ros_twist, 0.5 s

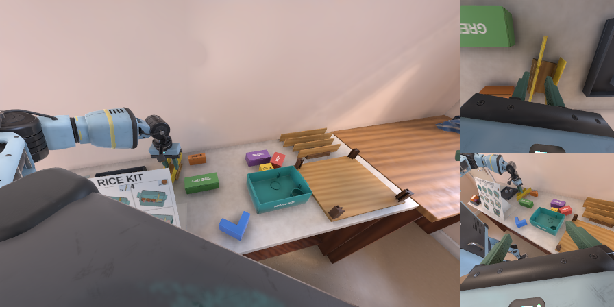R 391 -295 1245, 23 83 -50, 97 -26 1, 110. L 431 442 933, 0 0 -100, -36 93 0, 32. Base. Camera 92 30 1445, 68 26 -68, 36 -93 0

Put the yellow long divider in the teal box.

right_twist: {linear: {x: 0.000, y: 0.000, z: 0.000}, angular: {x: 0.00, y: 0.00, z: 0.00}}
right_gripper: {position: 0.110}
left_twist: {linear: {x: -0.002, y: -0.004, z: -0.063}, angular: {x: -0.01, y: 0.00, z: 0.01}}
left_gripper: {position: 0.024}
cmd_vel: {linear: {x: 0.000, y: 0.000}, angular: {z: 0.000}}
